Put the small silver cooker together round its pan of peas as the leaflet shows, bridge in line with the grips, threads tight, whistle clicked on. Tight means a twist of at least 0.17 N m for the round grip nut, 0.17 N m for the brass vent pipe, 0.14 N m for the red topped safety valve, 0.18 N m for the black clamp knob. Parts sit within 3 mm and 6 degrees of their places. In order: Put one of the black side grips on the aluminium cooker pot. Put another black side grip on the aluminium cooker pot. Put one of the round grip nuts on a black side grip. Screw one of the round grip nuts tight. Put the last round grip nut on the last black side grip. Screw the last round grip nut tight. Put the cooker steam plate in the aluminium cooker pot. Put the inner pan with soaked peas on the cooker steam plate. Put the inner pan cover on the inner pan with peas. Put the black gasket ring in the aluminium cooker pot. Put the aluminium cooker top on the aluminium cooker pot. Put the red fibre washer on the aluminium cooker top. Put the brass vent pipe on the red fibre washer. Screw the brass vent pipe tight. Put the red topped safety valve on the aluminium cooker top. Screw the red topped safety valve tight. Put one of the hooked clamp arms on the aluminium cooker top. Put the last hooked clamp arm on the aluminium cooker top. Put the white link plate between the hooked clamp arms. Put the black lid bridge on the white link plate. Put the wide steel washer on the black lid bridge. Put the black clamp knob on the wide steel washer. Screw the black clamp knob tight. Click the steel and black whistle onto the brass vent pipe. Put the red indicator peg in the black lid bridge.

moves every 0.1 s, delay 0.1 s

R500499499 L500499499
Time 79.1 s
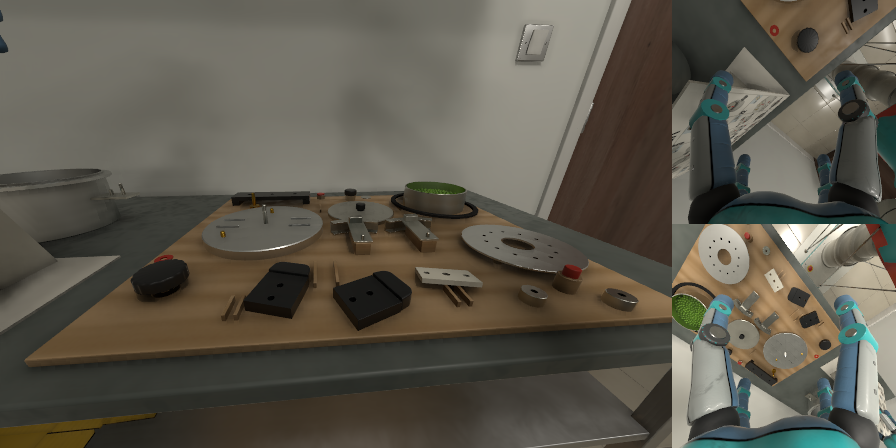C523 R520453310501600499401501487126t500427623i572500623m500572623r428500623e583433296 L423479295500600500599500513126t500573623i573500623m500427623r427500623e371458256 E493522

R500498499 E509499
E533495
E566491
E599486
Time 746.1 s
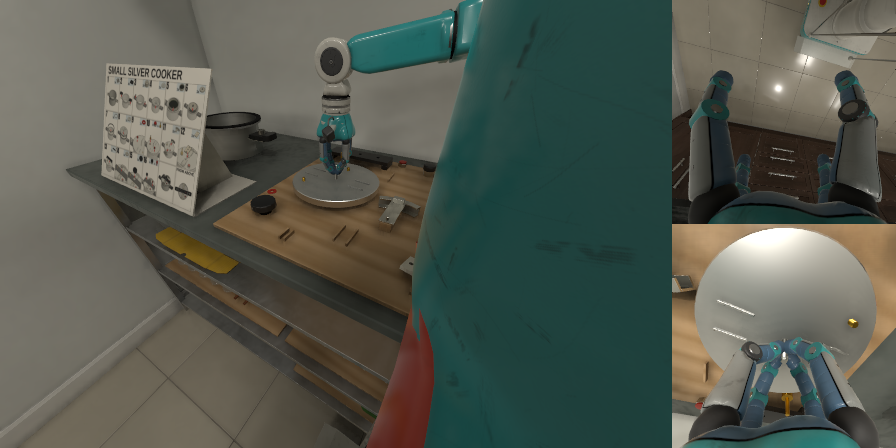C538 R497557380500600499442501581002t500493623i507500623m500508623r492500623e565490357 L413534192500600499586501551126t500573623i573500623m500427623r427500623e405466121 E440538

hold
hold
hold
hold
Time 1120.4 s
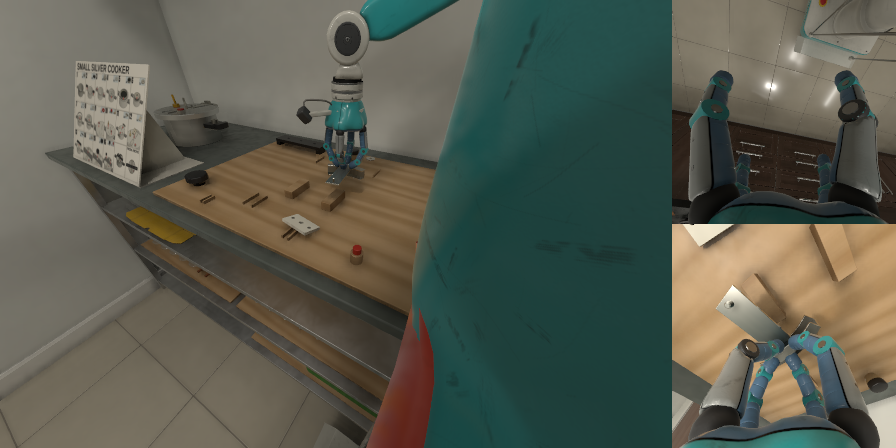C538 R506550371499600499533501594007t500491622i516500623m500511623r484500622e570466357 L414536192500600499587501550126t500573623i573500623m500427623r427500623e406467122 E440538

R502489502500482500500
R502489503500481500500
R501490502500482500500
R501492501500482500500
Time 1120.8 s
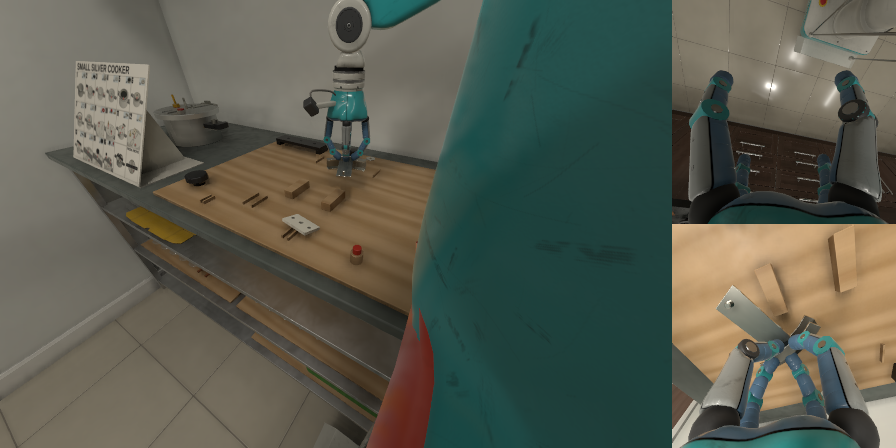C538 R507546372499600499507501600007t500491622i516500623m500511623r484500622e571463356 L414536192500600499587501550126t500573623i573500623m500427623r427500623e406467122 E440538

R501492501500482500500
R502492502500482500500
R502492502500482500500
R502493501500482500500
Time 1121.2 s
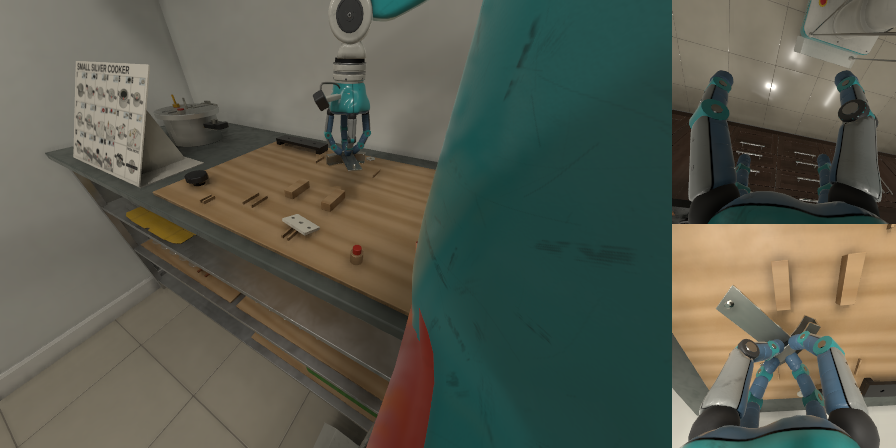C538 R507544373499600499480501598007t500491622i516500623m500511623r484500622e572461356 L414536192500600499587501550126t500573623i573500623m500427623r427500623e406467122 E440538

R501493501500482500500
R501492502500482500500
R501492502500482500500
R501492501500482500500
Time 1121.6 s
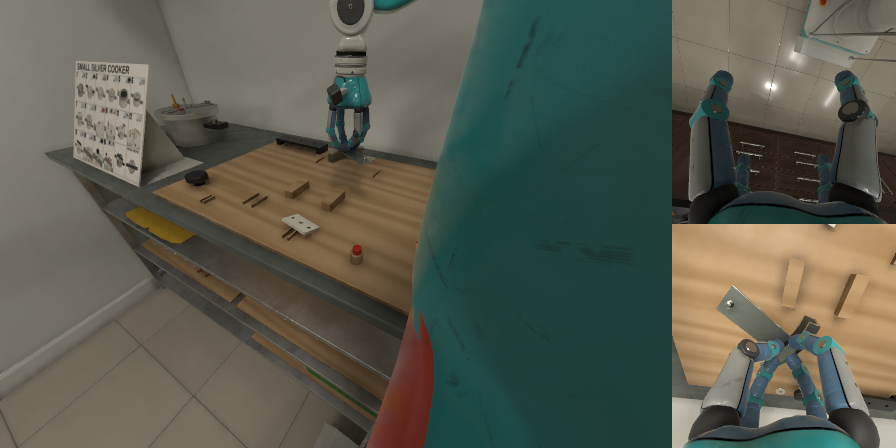C538 R507541373500600499454501589007t500491622i516500623m500511623r484500622e573460356 L414536192500600499587501550126t500573623i573500623m500427623r427500623e406467122 E440538

R502492501500482500500
R502492501500482500500
R502493501500482500500
R502493501500482500500
